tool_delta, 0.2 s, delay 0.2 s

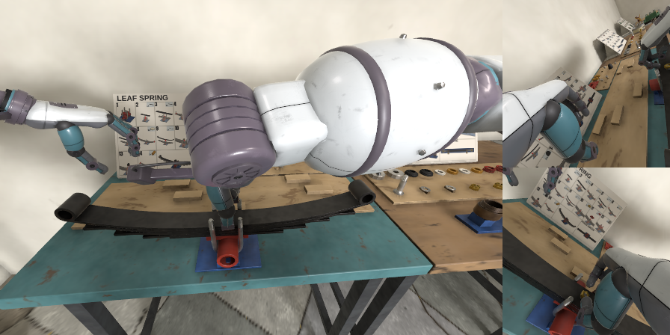R -48 295 303, 4 100 3, -10 -2 100, 11, tips 24 36 133, 26 81 135, 9 55 93. L -335 229 427, 19 97 18, -69 26 -68, 57, tips 21 -19 153, 30 -97 155, 6 -96 155. Base. Head -4 31. Camera 398, 0 52 86, 100 0 0

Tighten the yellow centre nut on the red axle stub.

R499500502496496481499t500500501i500500500m500500499 L500500499500500500499t500500500i500500500m500500500 B500500500
